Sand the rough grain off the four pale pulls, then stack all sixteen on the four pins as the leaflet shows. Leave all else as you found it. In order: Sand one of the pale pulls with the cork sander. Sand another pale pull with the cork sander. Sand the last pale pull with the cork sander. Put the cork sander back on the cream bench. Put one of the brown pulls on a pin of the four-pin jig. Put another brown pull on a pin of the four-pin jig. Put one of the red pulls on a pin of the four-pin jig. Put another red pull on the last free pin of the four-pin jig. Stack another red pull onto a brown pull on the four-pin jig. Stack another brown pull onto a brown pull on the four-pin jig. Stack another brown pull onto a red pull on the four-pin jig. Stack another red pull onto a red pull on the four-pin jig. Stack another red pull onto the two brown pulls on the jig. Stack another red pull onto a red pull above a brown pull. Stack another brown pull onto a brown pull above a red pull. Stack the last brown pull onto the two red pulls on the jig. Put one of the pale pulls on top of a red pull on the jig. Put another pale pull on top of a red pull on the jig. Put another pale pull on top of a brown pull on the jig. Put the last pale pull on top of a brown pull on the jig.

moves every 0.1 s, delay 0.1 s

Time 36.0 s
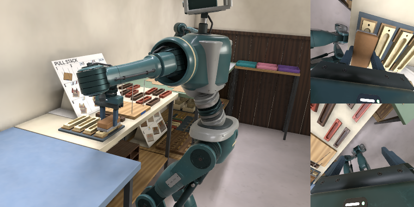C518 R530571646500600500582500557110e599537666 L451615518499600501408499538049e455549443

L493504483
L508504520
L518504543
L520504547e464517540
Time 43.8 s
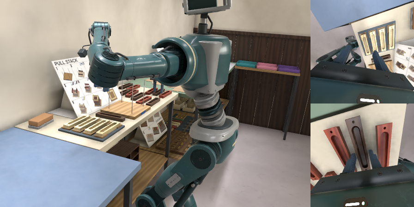C518 R507625691500600499593499462034e575547671 L447572503499600500438499578066e464539434

R500499500
R501491500
R501480500
R500472500e506488500
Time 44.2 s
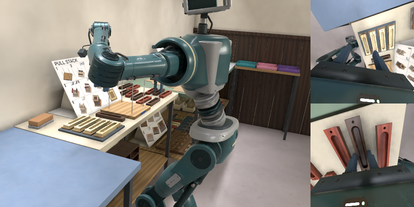C518 R507624691500600499593499463029e575547671 L447572504499600500438499578066e464539434

R500471500
R500478500 L500500500
R500486500
R500493500
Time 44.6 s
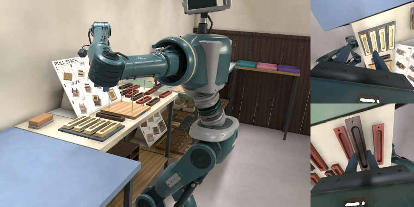C518 R507613691500600499593500463029e577543671 L447572503499600500438499578066e464538433

hold
hold
hold
R496497492
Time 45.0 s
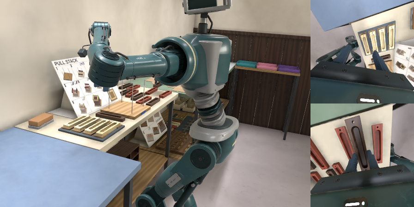C518 R507611691500600499593499462029e577543671 L447572503499600500438499578066e464538434

R492493483
R488489474501500500500
R487487468
R485485463
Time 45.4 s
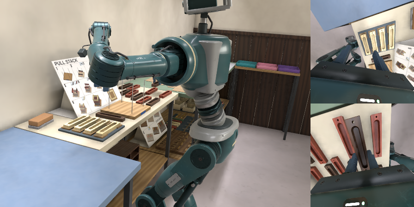C518 R503608683500600500593500462029e576542671 L447572504499600500438499578066e464538434

R483484459
R481482457
R480482455
R481482453e475491499
